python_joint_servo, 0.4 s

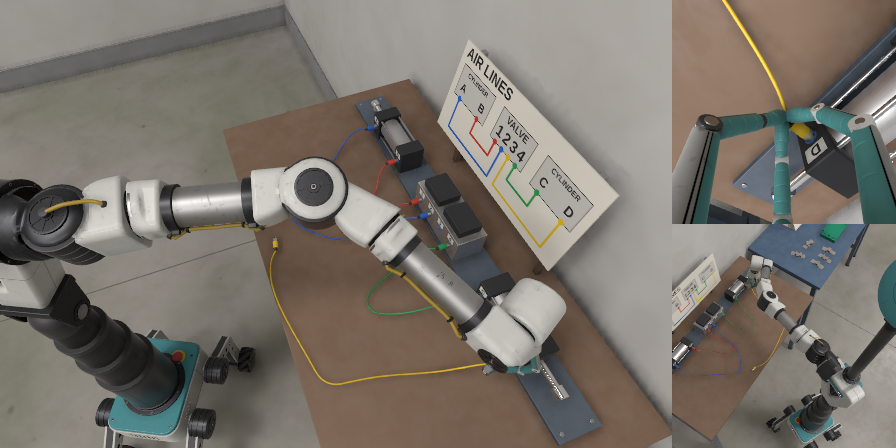R joints 108 73 99 56 78 67 104, -6 -958 53, 3 -12 -99, 61 -78 12, 0, tips 0 -2 199, 6 5 198, -6 1 197. Torso joints 393. Base. Camera -313 -689 968, 56 10 -82, 11 -99 -4
arm.servo_j([1.882, 1.275, 1.732, 0.979, 1.354, 1.176, 1.818])
arm.gripper.move(0.000)
arm.move_thumb(0.000, -0.002, 0.199)
arm.move_index(0.006, 0.005, 0.198)
arm.move_middle(-0.006, 0.001, 0.197)
torso.move(0.393)
base.move(0.000, 0.000, 0.000)

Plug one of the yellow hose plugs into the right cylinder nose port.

arm.servo_j([1.887, 1.265, 1.708, 0.997, 1.366, 1.190, 1.808])
arm.gripper.move(0.006)
arm.move_thumb(0.000, -0.010, 0.200)
arm.move_index(0.009, 0.005, 0.200)
arm.move_middle(-0.009, 0.005, 0.199)
